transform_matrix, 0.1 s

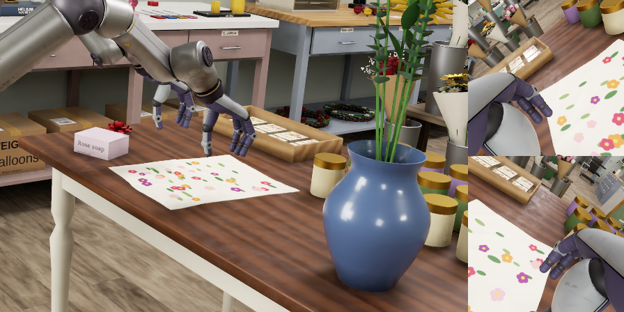R 690 -83 115, 0 7 -100, 98 18 1, 56, tips 17 16 137, 26 88 138, 6 88 138, -15 88 134. L 650 141 114, 2 -6 -100, -98 -18 -1, 55, tips 16 -16 136, 26 -87 138, 5 -88 138, -15 -89 134. Camera -39 -1638 626, 42 86 -29, 91 -41 10
right matrix: -0.176 0.984 0.001 0.690 0.982 0.175 0.074 -0.083 0.072 0.014 -0.997 0.115; gripper: 0.056; thumb: 0.017 0.016 0.137; index: 0.026 0.088 0.138; middle: 0.006 0.088 0.138; ring: -0.015 0.088 0.134
left matrix: 0.180 -0.983 0.023 0.650 -0.981 -0.181 -0.063 0.141 0.067 -0.011 -0.998 0.114; gripper: 0.055; thumb: 0.016 -0.016 0.136; index: 0.026 -0.087 0.138; middle: 0.005 -0.088 0.138; ring: -0.015 -0.089 0.134

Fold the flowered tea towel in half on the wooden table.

right matrix: -0.176 0.984 0.002 0.690 0.982 0.175 0.074 -0.083 0.072 0.015 -0.997 0.113; gripper: 0.055; thumb: 0.017 0.015 0.138; middle: 0.005 0.088 0.138
left matrix: 0.181 -0.983 0.024 0.650 -0.981 -0.182 -0.064 0.141 0.068 -0.012 -0.998 0.113; gripper: 0.056; ring: -0.015 -0.088 0.134
